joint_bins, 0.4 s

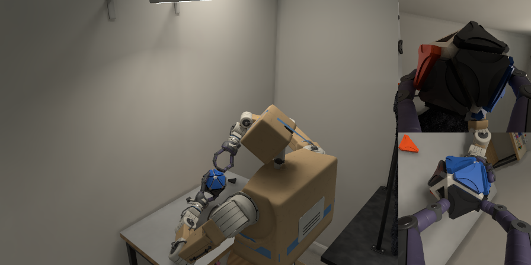R joints 100 41 -88 75 -65 48 78, 459 -159 222, -9 79 -60, 50 56 66, 42, tips 0 -29 146, 0 29 146. L joints 39 14 -61 75 -8 36 -128, 445 -84 162, 20 -93 31, 15 34 93, 115, tips 0 65 148, 0 -67 148. Torso joints 467. Base. Camera -529 935 1020, 67 -64 -38, -71 -70 -5

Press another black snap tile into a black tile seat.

125 129 130 132 130 125 130 55 128 128 128 128 128 128 128 128 128 128 128 128 128 203 128 128 128 128 128 128 128 128 128 128
